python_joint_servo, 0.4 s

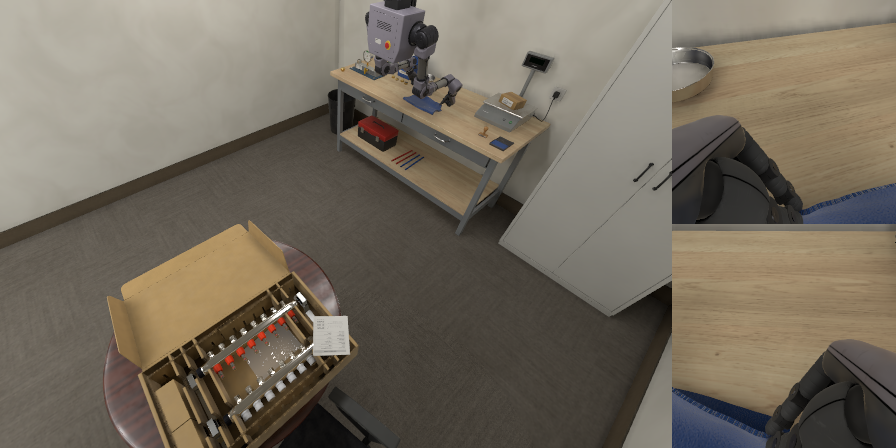R joints 11 -5 82 16 -72 21, 497 -138 218, -25 54 -80, 92 -13 -37, 0, tips 14 38 125, 21 51 126, 5 45 64, -12 43 57, -28 39 52. L joints 15 -1 77 24 -65 12, 532 159 218, -19 -53 -83, -97 -5 25, 0, tips 15 -39 126, 21 -51 126, 5 -45 63, -12 -43 56, -28 -40 51. Torso joints 697. Base. Camera -1493 -1449 1338, 39 53 -75, 81 -59 1
right.servo_j([0.189, -0.095, 1.433, 0.280, -1.256, 0.366])
right.gripper.move(0.000)
right.move_thumb(0.014, 0.038, 0.125)
right.move_index(0.021, 0.051, 0.126)
right.move_middle(0.005, 0.045, 0.064)
right.move_ring(-0.012, 0.043, 0.057)
right.move_little(-0.028, 0.039, 0.052)
left.servo_j([0.253, -0.025, 1.337, 0.415, -1.142, 0.213])
left.gripper.move(0.000)
left.move_thumb(0.015, -0.039, 0.126)
left.move_index(0.021, -0.051, 0.126)
left.move_middle(0.005, -0.045, 0.063)
left.move_ring(-0.012, -0.043, 0.056)
left.move_little(-0.028, -0.040, 0.051)
torso.move(0.697)
base.move(0.000, 0.000, 0.000)

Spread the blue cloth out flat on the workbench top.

right.servo_j([0.174, -0.093, 1.462, 0.285, -1.260, 0.364])
right.move_thumb(0.015, 0.048, 0.122)
right.move_index(0.020, 0.043, 0.123)
right.move_middle(0.005, 0.044, 0.067)
right.move_ring(-0.012, 0.042, 0.058)
right.move_little(-0.028, 0.039, 0.053)
left.servo_j([0.236, -0.026, 1.370, 0.419, -1.151, 0.217])
left.move_thumb(0.017, -0.055, 0.120)
left.move_index(0.020, -0.036, 0.120)
left.move_little(-0.027, -0.040, 0.051)
